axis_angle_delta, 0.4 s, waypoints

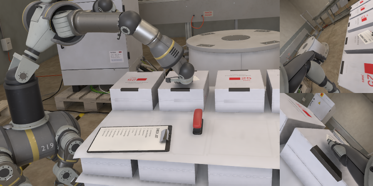R 652 -469 681, 15 19 -97, 59 77 24, 25, tips 46 87 62, 23 120 82, 3 129 85, -15 122 82, -33 101 74. L 590 -94 928, 0 0 -100, -100 0 0, 81, tips 13 10 103, 18 -89 104, 3 -89 105, -11 -90 102, -24 -88 86. Camera -294 -1655 1222, 48 81 -33, 84 -54 -9

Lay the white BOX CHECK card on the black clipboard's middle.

right position: -0.5 -0.4 -0.2; rotation: -0.71 0.70 0.05 0.9; gripper: 2.2; thumb: 0.0 0.0 0.0; index: 0.0 0.1 -0.1; middle: 0.1 -0.6 0.7; ring: 0.0 0.0 -0.1; little: 0.0 0.2 -0.3
left position: 0.0 -0.1 -0.1
